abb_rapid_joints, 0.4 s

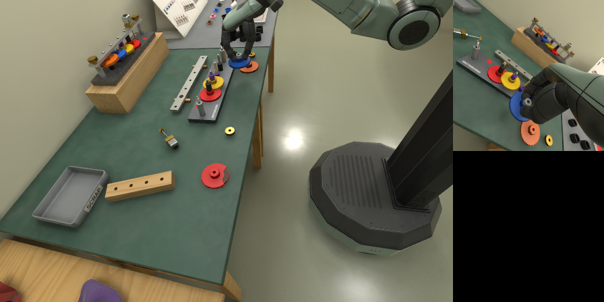R joints 5 6 116 3 -82 -3, 604 -15 921, 6 0 -100, 100 -1 6, 14, tips 19 39 149, 31 72 151, 8 71 149, -13 52 67. Torso joints 678. Base. Camera 448 664 1310, 24 -58 -78, -97 -20 -15
MoveAbsJ [4.9,5.9,116.4,2.8,-82.0,-3.4], vmax, fine, tool0;
g_MoveTo 13.8;
Set_thumb [19.3,38.9,148.5];
Set_index [31.4,72.1,150.5];
Set_middle [7.6,71.5,149.5];
Set_ring [-13.4,52.1,67.0];
Set_torso [678.5];
Set_base [0.0,0.0,0.0];

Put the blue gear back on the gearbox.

MoveAbsJ [4.0,10.0,114.1,2.2,-83.9,-2.5], vmax, fine, tool0;
g_MoveTo 0.6;
Set_thumb [20.5,48.7,145.7];
Set_index [30.2,66.6,149.1];
Set_middle [7.5,67.9,147.9];
Set_ring [-13.4,52.1,66.9];
Set_base [0.1,0.0,0.0];
